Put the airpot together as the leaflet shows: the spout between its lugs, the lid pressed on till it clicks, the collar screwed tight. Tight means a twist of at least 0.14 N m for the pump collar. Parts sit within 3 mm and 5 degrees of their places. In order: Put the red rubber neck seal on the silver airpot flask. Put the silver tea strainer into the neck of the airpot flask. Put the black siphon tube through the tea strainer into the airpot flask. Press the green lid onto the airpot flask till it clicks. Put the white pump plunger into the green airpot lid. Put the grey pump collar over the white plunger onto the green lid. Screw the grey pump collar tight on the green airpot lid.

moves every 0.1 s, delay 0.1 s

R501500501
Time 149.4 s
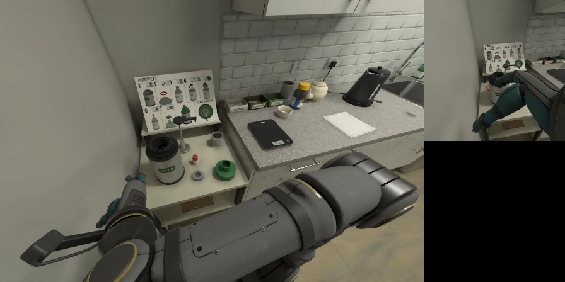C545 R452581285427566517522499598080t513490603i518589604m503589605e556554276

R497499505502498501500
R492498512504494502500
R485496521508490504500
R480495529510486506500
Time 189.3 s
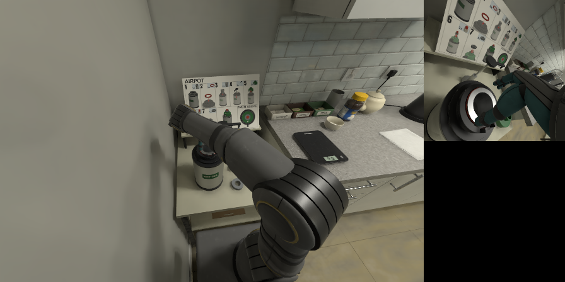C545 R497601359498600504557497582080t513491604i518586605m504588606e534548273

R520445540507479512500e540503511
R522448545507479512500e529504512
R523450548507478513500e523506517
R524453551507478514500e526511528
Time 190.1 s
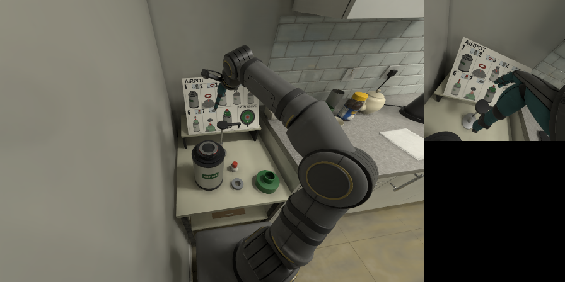C545 R510575389466594508513497599080t513490603i518589604m504590605e556556291

R516554535502478514500
R510563522501479514500
R507564513500480514500
R504557508500483512500
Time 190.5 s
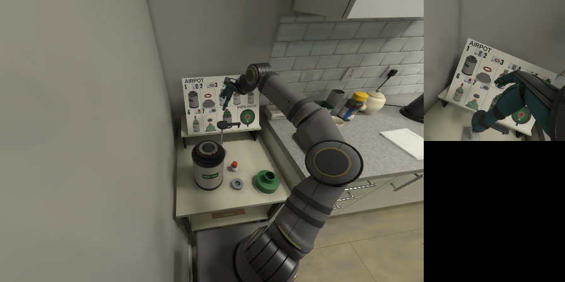C545 R514590398453588500493496600080t513490603i518589604m504590605e569569301

R503548505500486510500
R501537502499489508500
R501527501499492506500
hold
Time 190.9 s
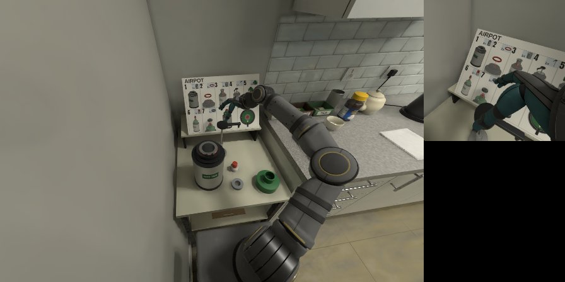C545 R514605399444583492478495597080t513490603i518589604m504590605e576580306

R500507500
R500502500
hold
hold
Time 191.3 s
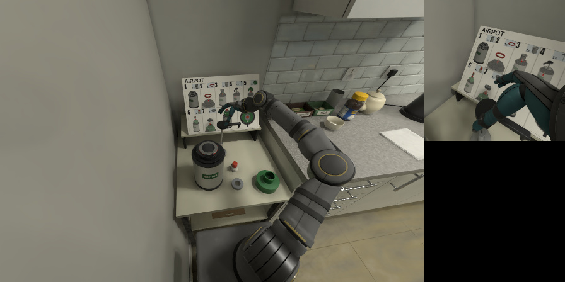C545 R514608399443581490475495597080t513490603i518589604m504590605e577582306

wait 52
R500508499
R499515499
R499522499
R499523499
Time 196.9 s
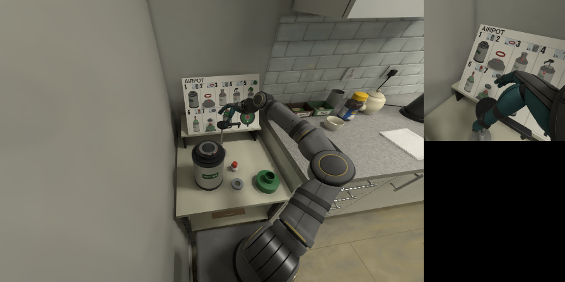C545 R514612399443581490475495597080t513490603i518589604m504590605e578583306

R500520499
R500516499
hold
R500505500
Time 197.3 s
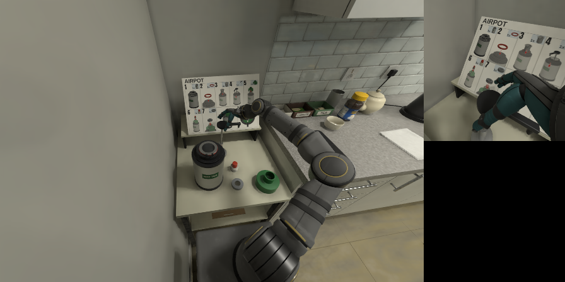C545 R514618399443581490475495597080t513490603i518589604m504590605e579585306

hold
hold
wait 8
Rt500502501i500499501
Rt500510501i500490501m500494500
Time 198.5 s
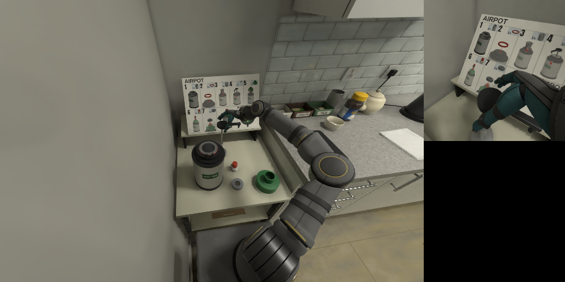C545 R514618399443581490475495597080t513490603i518589604m504590605e579585306

Rt500512501i500485501m500488500
Rt500511501m500489500
Rt500508501i500490500m500489500
Rt500505499i500495500m500488500
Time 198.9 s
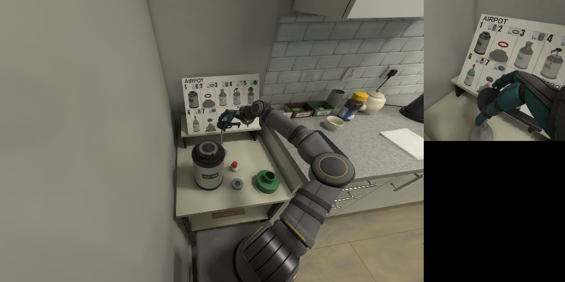C545 R514618399443581490475495597061t513502606i518574605m504578605e579585306

Rt500503498i500495500m500494500
Rt500500499i500501500m500495500
Ri500498500m500499499
Rt500506501i499495500m500498500
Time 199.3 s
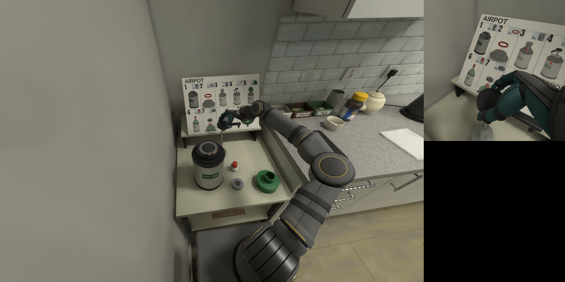C545 R514618399443581490475495597053t513505605i518569606m504571605e579585306

Rt500512500i499491499m500496499
Rt500511500
Rt500512499i500491499m500493499
Rt500513499i500490499
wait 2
R500497500
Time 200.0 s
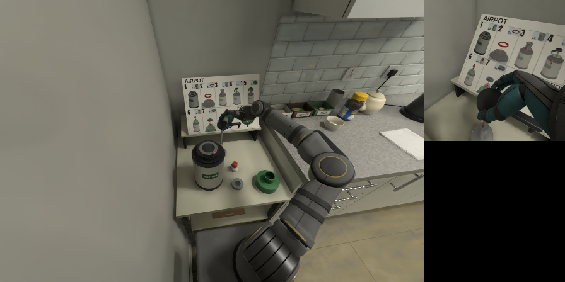C545 R514618399443581490475495597051t513505605i518568605m504570605e579585306

R500487500
R500474500
R501461499
R500453499
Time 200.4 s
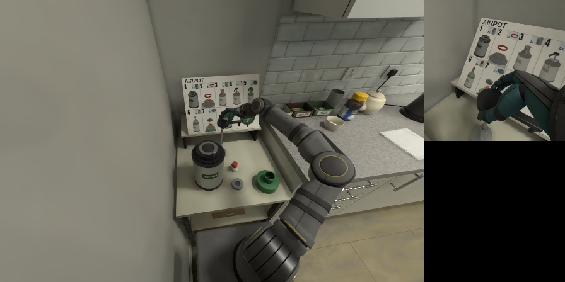C545 R514610399443581490475495597051t513505605i518568605m504570605e578583306

R500448500
R500447500500501500500
R499450499500507500500
R499455498500514499500
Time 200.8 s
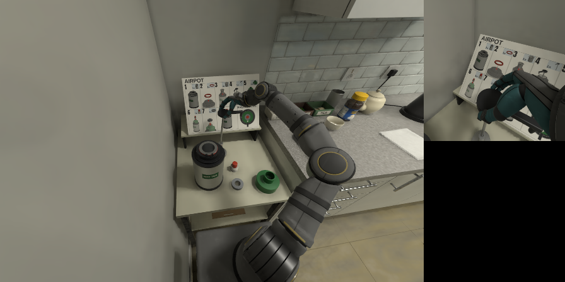C545 R514594399443582492479495598051t513505605i518568605m504570605e573577306

R499458496500520499500
R498460495500524498500
R498460492500525498500
R496460490501526498500
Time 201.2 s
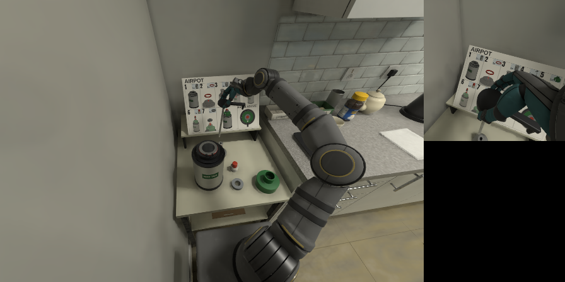C545 R513581397444583506504495600051t513505605i518568605m504570605e568566298

R495461488500526498500
R494462486500526498500e466469470
R493465482500526498500e464473470
R492466479500526498500e461476469
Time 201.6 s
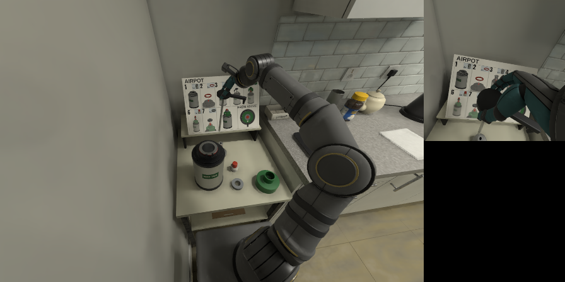C545 R512569393450584521532495595051t513505605i518568605m504570605e557555288

R490470475499526498500
R488472472499526498500
R487477468499526498500
R485483466499526498500
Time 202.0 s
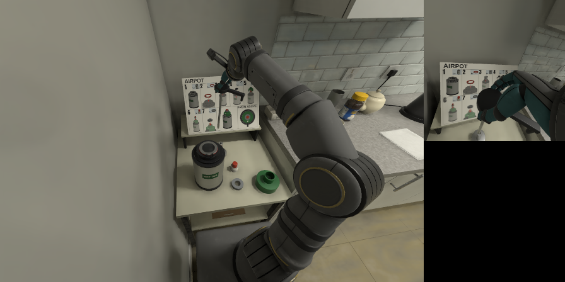C545 R508560384459585534558495582051t513505605i518568605m504570605e544549278

R484489465498526498500
R484492465498526499500
R485493463498526499500
R485493462499526499500
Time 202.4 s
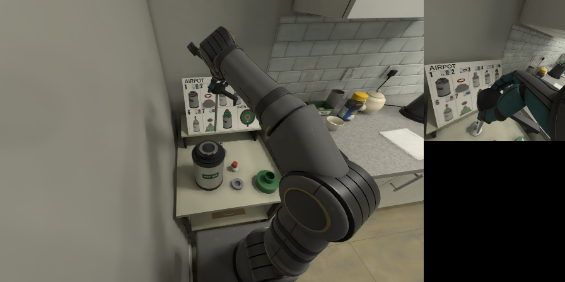C545 R504558375470586542576495565051t513505605i518567605m504570605e538548273

R485493462499526499500
R485494463498526499500
R487495467498524499500
R488496470498521499500
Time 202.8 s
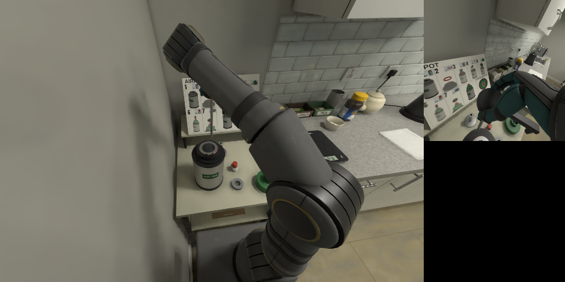C545 R499556362485587548592495538051t513505605i518567605m504570605e531548272

R491498476498516499500
R494499482499512500500
R497500490499507500500
R499500495
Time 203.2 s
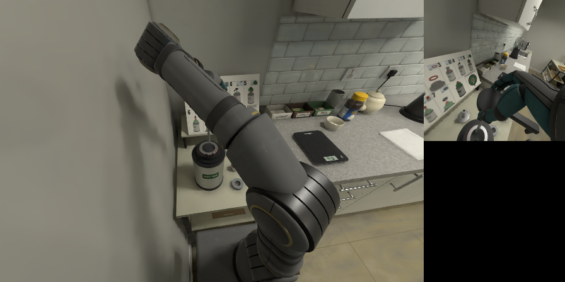C545 R497556356491587548596495526051t513505605i518567605m504570605e526549272

hold
hold
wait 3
R502500501
hold
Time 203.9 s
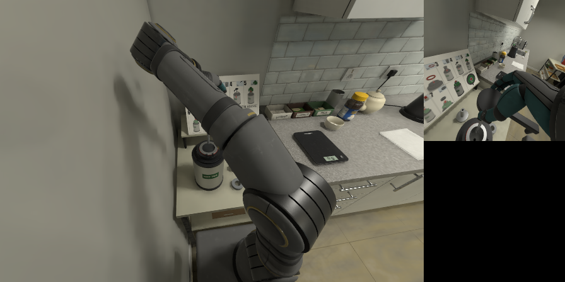C545 R497556356492587548597495526051t513505605i518567605m504570605e525549272

hold
hold
R501509502498502500500
R501519503497504500500
R501530503497504500500
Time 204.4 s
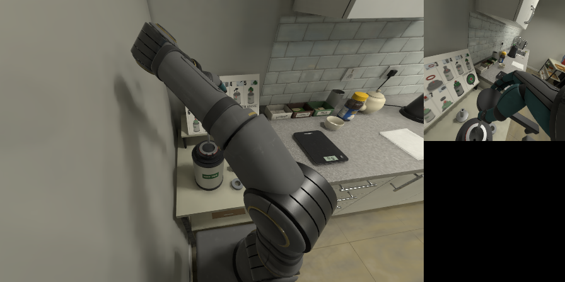C545 R497558356492588547597495524051t513505605i518567605m504570605e525549272

R501536503497503500500
R501538501
R501537500
R501531500
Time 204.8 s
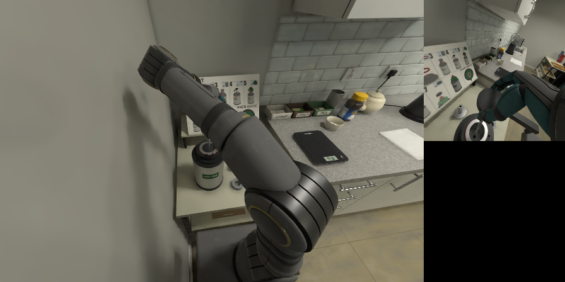C545 R497570357494589545598496522051t513505605i518567605m504570605e527548272

R501524500
hold
R501507500
hold
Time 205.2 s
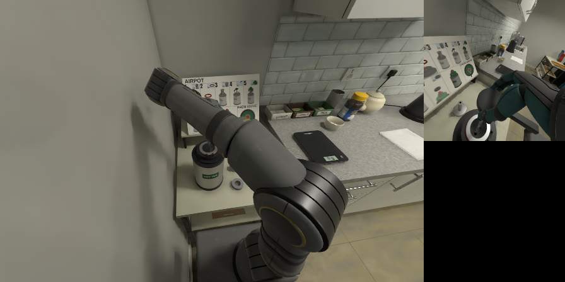C545 R497576357494589545598496522051t513505605i518567605m504570605e529548272

hold
hold
R501502501
R501505500
R501508500
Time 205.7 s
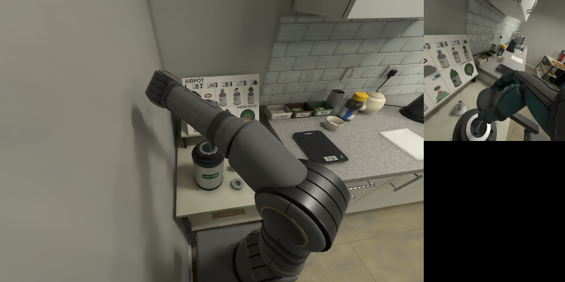C545 R497577357494589545597496522051t513505605i518567605m504570605e529548272

R501510500
R501508500
hold
R501502501
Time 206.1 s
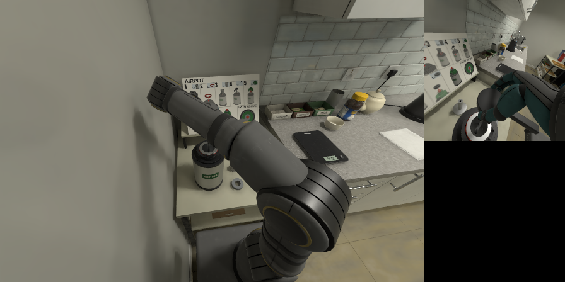C545 R497580356494589545597496522051t513505605i518567605m504570605e530548272

hold
hold
hold
R501511500
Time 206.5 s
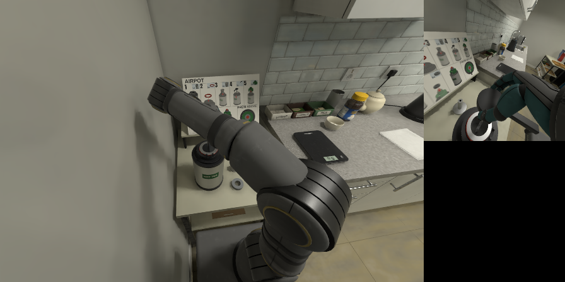C545 R497580357494589545598496522051t513505605i518567605m504570605e530548272

R501523500
R501537501
R501546501
R501549501500500501500
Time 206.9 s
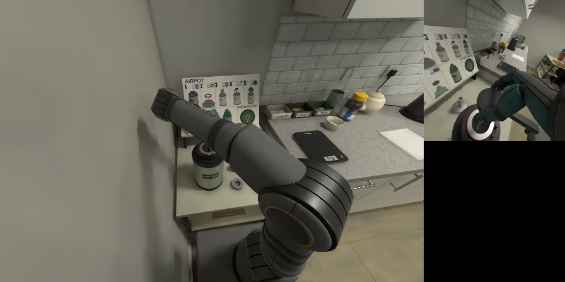C545 R497590357494589545598496522051t513505605i518567605m504570605e530548272

R501548501
R501542500
R501536500
R501528500
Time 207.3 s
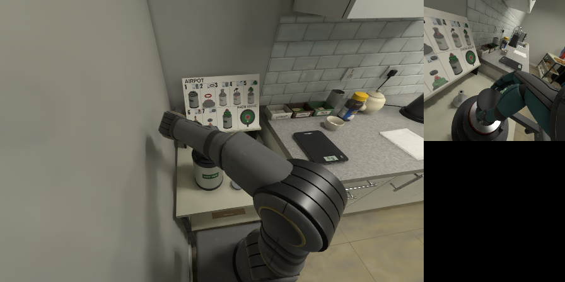C545 R497604357493589545598496522051t513505605i518567605m504570605e528548272

R501521501
R501516501
R501513501e492501497
hold
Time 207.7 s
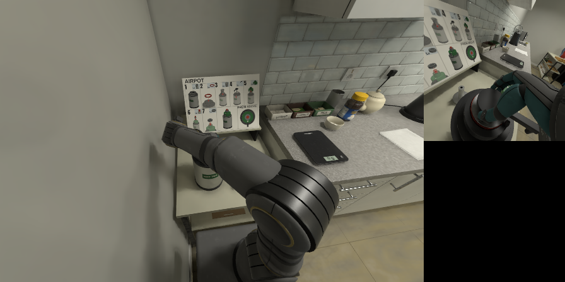C545 R497610357493589545598496522051t513505605i518567605m504570605e526549272

R501504500
hold
hold
hold
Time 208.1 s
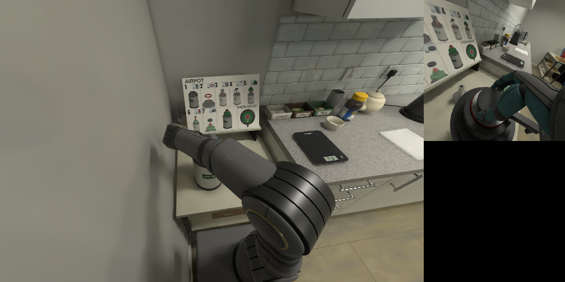C545 R497611357493589545598496522051t513505605i518567605m504569605e525549271

hold
R501501501t500507500i499496499m500497499
R501502501t500501500i500499500m500499500
R501500501t500499500i500501500m500501500
R501496500t500499500i500502500m500502500
R501482501500503500500t500499500i500503500m500503500
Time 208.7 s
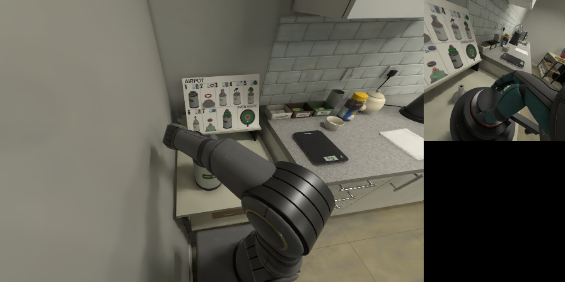C545 R498611357493589545598496522054t513503604i518569605m504571605e525549271

R502466500500507501500t500498500i500503500m500503500
R508450499499513501500t500492500i500512500m500510500
R516443497499519501500t500494500
R534452494499523500500t500498500m499507500
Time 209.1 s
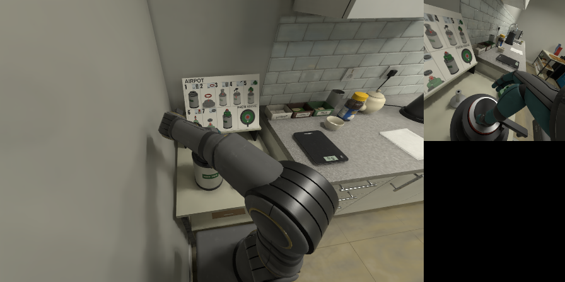C545 R499598356498589545599497511070t512496605i518579605m504579605e526549271

R550470490499526500500
R561494488499527500500
R566515488499527500500
R565531488499527500500
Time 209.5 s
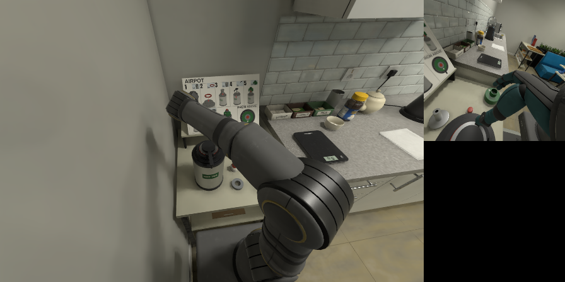C545 R519594353511590543598498479071t512497605i518581605m503582605e533548273

R563540488499527501500
R560545489499527501500
R558547489499527501500
R557549491499526501500
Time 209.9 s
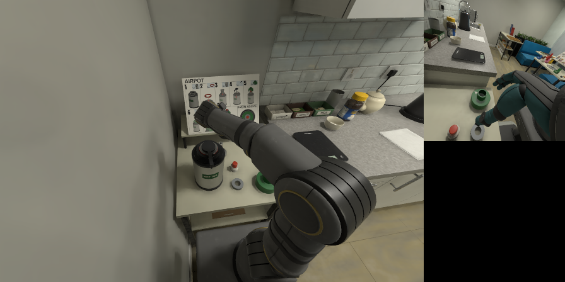C545 R536606349521590538589499455071t512497605i518581605m503582605e536548273

R555551492499526501500e455505508
R554552494499526501500
R552553496500527501500
R549554498500526501500
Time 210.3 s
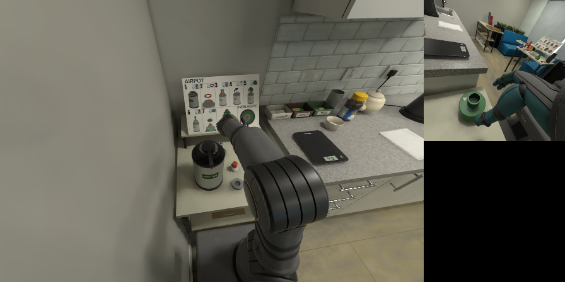C545 R553623347530591529572499431071t512497605i518581605m503582605e519551278

R546556500500525501500
R539553502500522501500
R532548504500519501500
R523538504501515501500
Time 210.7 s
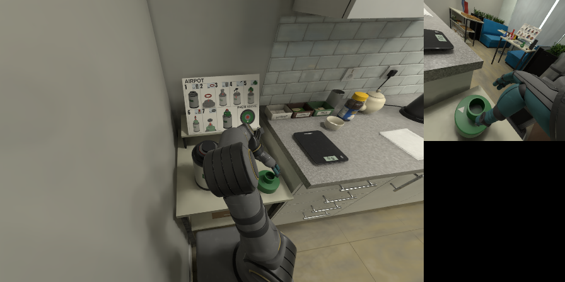C545 R568642347536591520550499413071t512497605i518581605m503582605e509561295

R516529504501511501500
R509518502501507501500
hold
hold
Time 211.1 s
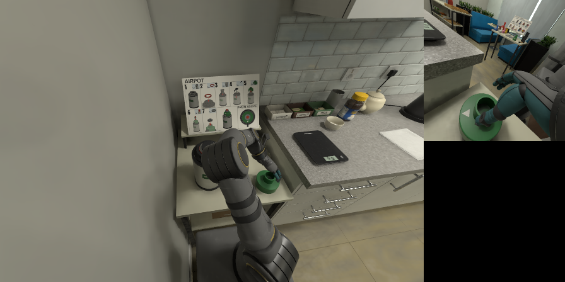C545 R571647348537591518543500410071t512497605i518581605m503582605e508566302

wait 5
R500499500
hold
hold
hold
R500507500
R500514500
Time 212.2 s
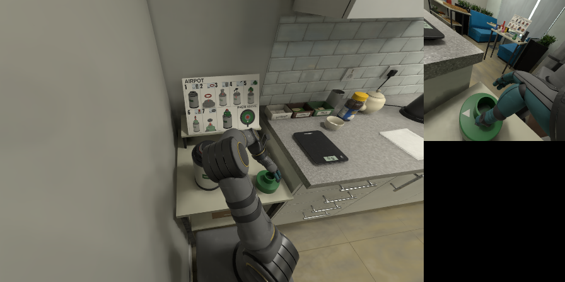C545 R571647348537591518543500410071t512497605i518581605m503582605e508567302

R500520500
R500523500
R500523500
R500521500
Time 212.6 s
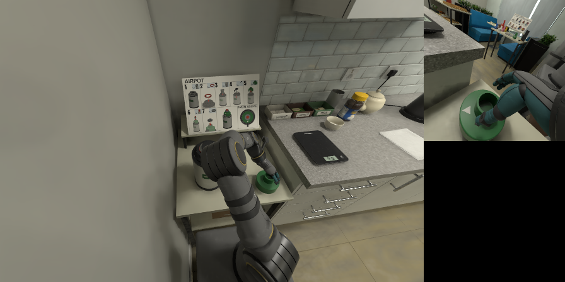C545 R570654348537591518543500410071t512497605i518581605m503582605e507570305

R500518500
R500514500
hold
hold
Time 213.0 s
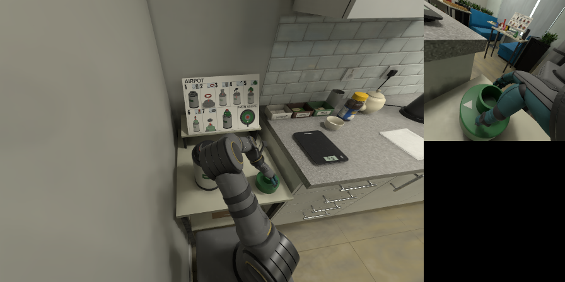C545 R570660348537591518543500410071t512497605i518581605m503582605e507572307

hold
hold
Rt500502500i500496500m500497500
Rt500508500i500491500m500491500
Rt500511500i500487500m500487500
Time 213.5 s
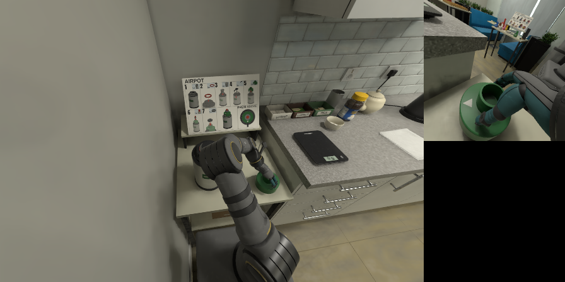C545 R570660348537591518543500410064t513500605i518577605m503578605e507573308

Rt500511500i500487500m500488500
Rt500511500i500495500
Rt500499500i500501500m500495500
Rt500503500i499496500m500499500
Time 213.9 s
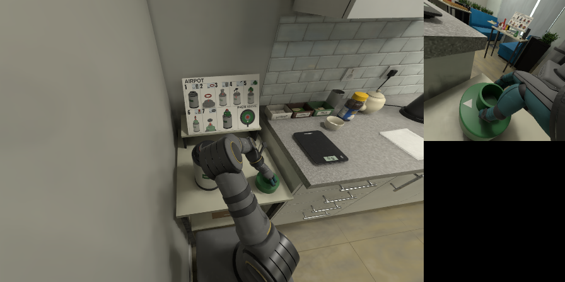C545 R570660348537591518543500410046t513508605i518567605m503567605e507573308

Rt501516498i499487498m500495499
Rt502529494i499481496m500492498
Rt502532493i500480496m500490498
Rt503533491i500478495m501488497
R501500500i499478495
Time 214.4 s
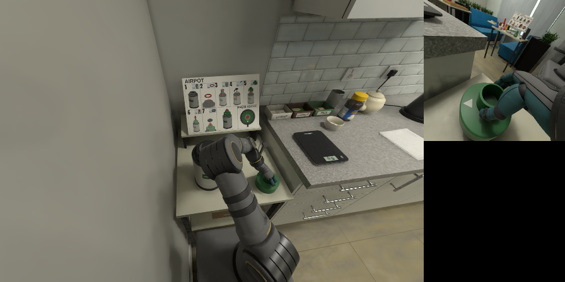C545 R570660348537591518543500410043t513510605i519566605m503566605e507573308

Rt503532492
Rt502531492i498479495
Rt502528493i499481496m500490498
R500495501500499500500t502525495i499483497m500491498
R498486503500498500500t502523496i499484498m501492499
R493477509500494500500t502521496i499485497
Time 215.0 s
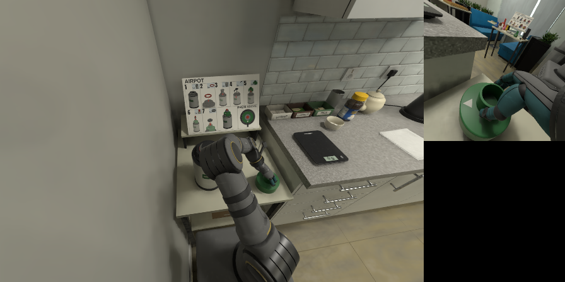C545 R570659348537591518544500410044t513510605i518566605m503567605e507572307

R487472516500489500500
R482469523499483500500t501520497i499486498
R478468528499480500500
R476467530500478500500t502524496i499485497m500492498
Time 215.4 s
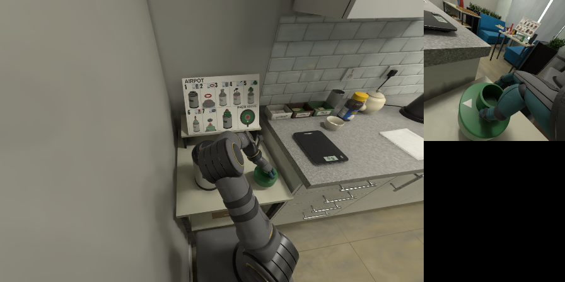C545 R564648355533591524559500419044t512509605i518566606m503566605e506568302

R476467529500477500500t502525495i499484497
R476467529500477500500t502526495m500492498
R477468528500477500500
R479471527500478500500t502527495i499483497m501491498
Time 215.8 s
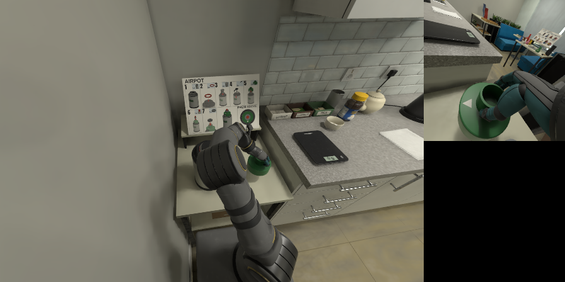C545 R557639364527591530576500434044t512509604i518566606m503566605e506563296

R481474524500480500500
R486480518500484500500
R491487511t502525495i499484496
hold
